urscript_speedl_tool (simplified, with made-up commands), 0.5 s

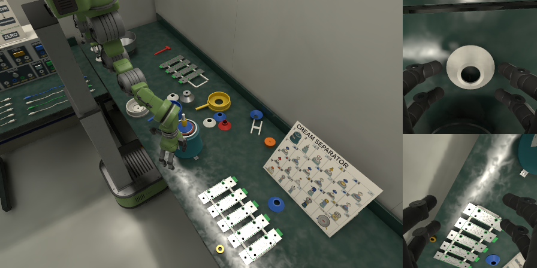R -129 866 603, 0 100 0, 42 0 91, 79, tips 19 -47 147, 18 48 147, -18 48 147, -18 -48 147. L -796 1097 1712, 0 100 0, -49 0 87, 65, tips 19 40 142, 18 -41 142, -18 -41 142, -18 41 142. Base. Camera 1919, -2 77 64, 100 2 0

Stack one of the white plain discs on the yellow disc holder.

right: speedl(in_tool([-0.001, 0.000, 0.001, 0.00, 0.00, 0.00]), a=5)
right: rq_move(96)
right: set_thumb([0.000, 0.000, 0.000])
right: set_index([0.000, 0.000, 0.000])
right: set_middle([0.000, 0.000, 0.000])
right: set_ring([0.000, 0.000, 0.000])
left: speedl(in_tool([0.000, 0.003, 0.045, 0.01, -0.01, 0.00]), a=5)
left: rq_move(124)
left: set_thumb([0.000, 0.000, 0.000])
left: set_index([0.000, 0.000, 0.000])
left: set_middle([0.000, 0.000, 0.000])
left: set_ring([0.000, 0.000, 0.000])
set_base([0.000, 0.000, 0.000])
